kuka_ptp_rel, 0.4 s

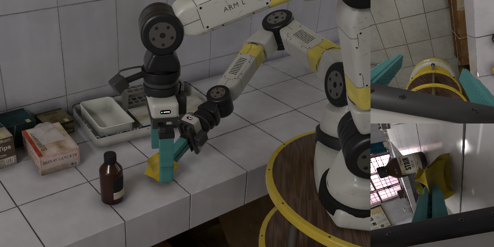R joints 63 76 61 130 -10 -6 0, 563 -4 51, 46 80 -39, -19 -34 -92, 4. L joints 6 9 -14 99 -7 69 2, 500 343 292, 0 0 -100, 35 -94 0, 110. Camera 313 1186 841, 14 -87 -48, -98 -17 2

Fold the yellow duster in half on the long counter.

R: PTP_REL {A1 3.98, A2 -2.91, A3 -1.21, A4 1.90, A5 -0.46, A6 2.18, A7 -0.50}
R: GRIP(0.0)
